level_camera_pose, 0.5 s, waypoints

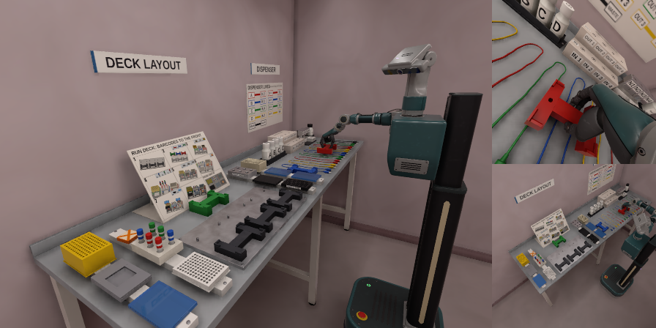R 544 447 1711, 0 100 -1, -85 0 53, 26, tips 16 26 124, 24 67 126, 6 67 125, -10 40 59, -21 40 53. Base. Camera 489, -1 30 95, 100 4 0
R636612678500600499415500553026t500500500i500500500m500500500r500500500l500500500 B500500500

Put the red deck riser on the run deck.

R636603678500600500415500553011t501520494i498488496m500490496r499502498l500501498
